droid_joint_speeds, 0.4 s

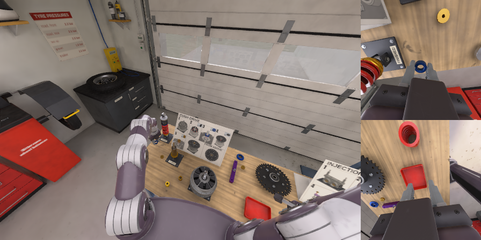R joints 60 14 32 121 1 13 47, 198 -419 180, 0 1 -100, -96 29 0, 40. L joints 17 69 17 51 0 43 -143, 561 342 62, 1 0 -100, -81 59 0, 31. Torso joints 780. Base. Camera 24 18 880, 71 15 -69, 21 -98 0

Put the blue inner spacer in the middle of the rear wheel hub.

[-0.01, 0.00, 0.00, 0.00, -0.01, 0.00, 0.01, 0.57, -0.10, -1.12, 0.54, 1.12, 0.00, -0.54, 0.11, 0.81, 0.000, 0.000, 0.000, 0.000]
